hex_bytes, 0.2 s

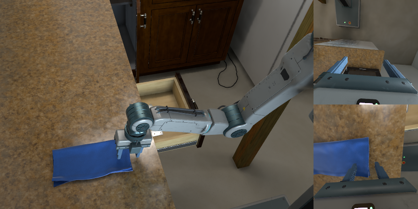R -40 938 526, -17 99 -4, 96 17 22, 54. L 302 620 -73, 0 100 0, 27 0 -96, 110. Camera 1143, 5 78 62, 100 -6 0

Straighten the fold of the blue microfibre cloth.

7FA80084C7F38007FE9B5800800800800800800000
